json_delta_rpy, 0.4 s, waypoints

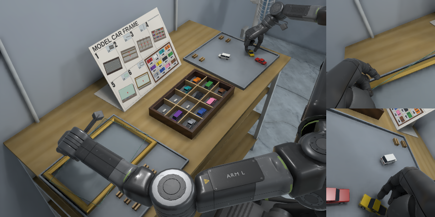R 403 -599 34, 0 0 -100, 75 66 0, 15, tips 15 26 125, 15 68 125, 7 43 74, -10 40 66, -21 39 60. L 671 351 96, -2 -31 -95, -100 5 0, 55, tips 15 1 124, 15 -94 125, 6 -44 74, -10 -40 66, -22 -39 60. Base. Camera 129 701 868, 38 -60 -71, -85 -52 -1

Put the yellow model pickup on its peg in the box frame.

{"right": {"position": {"x": 0.3, "y": 0.2, "z": -2.1}, "grip": 0.08, "thumb": {"thumb_x": 0.0, "thumb_y": 6.0, "thumb_z": 0.0}, "index": {"index_x": 0.0, "index_y": -3.0, "index_z": 1.0}, "middle": {"middle_x": -0.1, "middle_y": 0.1, "middle_z": 0.2}, "ring": {"ring_x": -0.1, "ring_y": 0.0, "ring_z": -0.1}, "little": {"little_x": 0.2, "little_y": 0.5, "little_z": -0.2}}, "left": {"position": {"x": -0.2, "y": -0.2, "z": 0.2}, "thumb": {"thumb_x": -0.1, "thumb_y": 0.1, "thumb_z": 0.2}, "index": {"index_x": 0.0, "index_y": -0.1, "index_z": 0.2}, "middle": {"middle_x": 0.0, "middle_y": 0.4, "middle_z": -0.8}, "ring": {"ring_x": 0.0, "ring_y": 0.0, "ring_z": 0.1}, "little": {"little_x": 0.2, "little_y": 0.0, "little_z": 0.1}}, "base": {"forward": 0.0, "left": 0.1, "turn_left": 0.0}}
